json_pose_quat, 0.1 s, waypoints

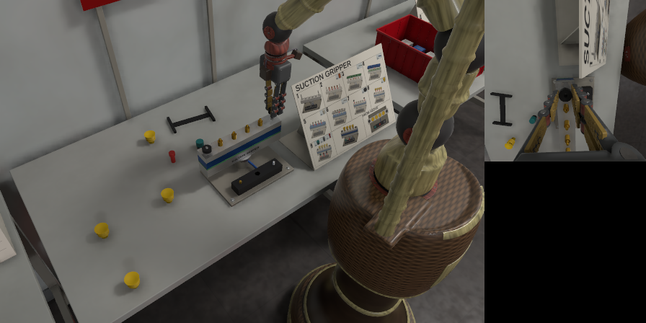R 477 53 194, 0 0 -100, -99 14 0, 27. Base. Camera -195 831 1018, 50 -48 -72, -70 -72 -1
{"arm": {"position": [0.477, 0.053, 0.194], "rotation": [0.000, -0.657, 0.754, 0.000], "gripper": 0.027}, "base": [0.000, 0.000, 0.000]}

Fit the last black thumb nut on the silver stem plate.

{"arm": {"position": [0.476, 0.052, 0.179], "rotation": [0.001, -0.653, 0.757, 0.000], "gripper": 0.020}, "base": [0.000, -0.001, 0.000]}
